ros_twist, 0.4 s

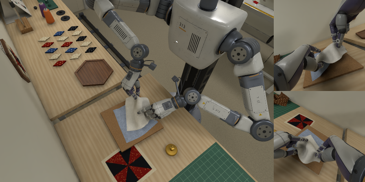R 441 -23 109, -8 30 -95, 99 -3 -10, 0, tips 15 37 125, 16 53 126, 6 45 63, -10 43 56, -22 42 51. L 437 66 67, 32 -45 -83, -90 11 -41, 17, tips 18 -39 124, 25 -97 127, 6 -44 74, -10 -40 66, -21 -39 60. Base. Camera 776 359 859, -39 -44 -81, -75 67 0

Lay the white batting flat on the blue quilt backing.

right_twist: {linear: {x: 0.000, y: 0.000, z: 0.000}, angular: {x: 0.00, y: 0.00, z: 0.00}}
right_gripper: {position: 0.000}
right_thumb: {thumb_x: 0.000, thumb_y: 0.000, thumb_z: 0.000}
right_index: {index_x: 0.000, index_y: 0.000, index_z: 0.000}
right_middle: {middle_x: 0.000, middle_y: 0.000, middle_z: 0.000}
right_ring: {ring_x: 0.000, ring_y: 0.000, ring_z: 0.000}
right_little: {little_x: 0.000, little_y: 0.000, little_z: 0.000}
left_twist: {linear: {x: 0.000, y: 0.000, z: 0.000}, angular: {x: 0.00, y: 0.00, z: 0.00}}
left_gripper: {position: 0.010}
left_thumb: {thumb_x: 0.000, thumb_y: 0.000, thumb_z: 0.000}
left_index: {index_x: -0.002, index_y: 0.023, index_z: 0.004}
left_middle: {middle_x: 0.000, middle_y: 0.000, middle_z: 0.000}
left_ring: {ring_x: 0.000, ring_y: 0.000, ring_z: 0.000}
left_little: {little_x: 0.000, little_y: 0.000, little_z: 0.000}
cmd_vel: {linear: {x: 0.000, y: 0.000}, angular: {z: 0.000}}
